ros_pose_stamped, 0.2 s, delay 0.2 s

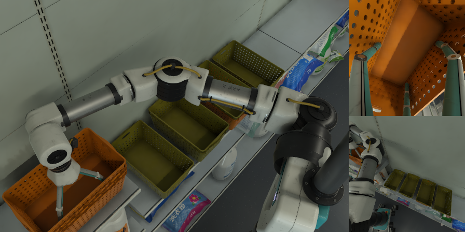R 580 142 385, 0 0 -100, -94 33 0, 175, tips 0 -89 202, 84 48 199, -84 48 199. Base. Camera 162 447 1443, 20 -53 -82, -92 -39 2
pose: {position: {x: 0.5800, y: 0.1421, z: 0.3848}, orientation: {x: 0.579, y: -0.815, z: 0.001, w: 0.002}}
gripper: {position: 0.1749}
thumb: {thumb_x: 0.0000, thumb_y: -0.0890, thumb_z: 0.2018}
index: {index_x: 0.0843, index_y: 0.0485, index_z: 0.1991}
middle: {middle_x: -0.0843, middle_y: 0.0484, middle_z: 0.1991}
base: {forward: 0.0000, left: 0.0000, turn_left: 0.000}

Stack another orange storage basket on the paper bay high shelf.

pose: {position: {x: 0.5795, y: 0.1422, z: 0.3826}, orientation: {x: 0.579, y: -0.815, z: 0.001, w: 0.002}}
thumb: {thumb_x: 0.0000, thumb_y: -0.0900, thumb_z: 0.1988}
index: {index_x: 0.0774, index_y: 0.0465, index_z: 0.1991}
middle: {middle_x: -0.0773, middle_y: 0.0465, middle_z: 0.1990}
base: {forward: 0.0000, left: -0.0001, turn_left: 0.000}
